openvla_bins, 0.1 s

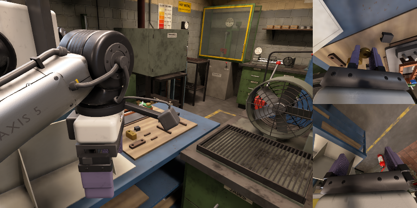R -82 101 314, -3 93 37, 5 37 -93, 94. L -207 107 916, -3 93 36, -21 -36 91, 27. Base. Camera 510, 3 -93 -37

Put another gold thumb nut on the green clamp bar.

128 128 128 128 128 128 255 131 124 134 128 116 125 1 128 128 128
